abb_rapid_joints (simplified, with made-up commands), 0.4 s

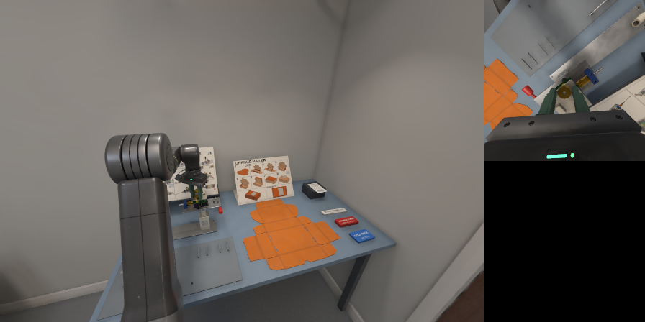R joints 25 38 63 0 79 -147, 550 -299 237, 0 0 -100, 85 53 0, 31. Torso joints 416. Camera -96 -60 707, 71 -58 -40, -63 -78 0
MoveAbsJ [24.9,38.0,63.2,0.1,78.9,-146.7], v10, fine, tool0;
g_MoveTo 31.2;
Set_torso [416.3];

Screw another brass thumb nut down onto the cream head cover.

MoveAbsJ [24.9,38.1,63.0,0.1,79.0,-146.7], v10, fine, tool0;
g_MoveTo 0.3;
